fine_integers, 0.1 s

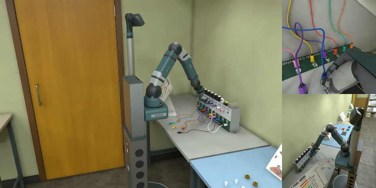R 589 109 157, 76 -38 -52, -4 78 -63, 0, tips 17 36 123, 16 56 124, 7 45 62. Base. Camera -426 -1480 812, 24 92 -30, 96 -26 -3
58851,10898,15671,-4008,21808,-7511,0,1678,3634,12335,1629,5624,12405,662,4488,6232,0,0,0

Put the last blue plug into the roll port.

59784,10838,15720,-3918,21717,-7539,0,1976,7027,10434,2350,2292,10411,659,4485,6241,1,0,0
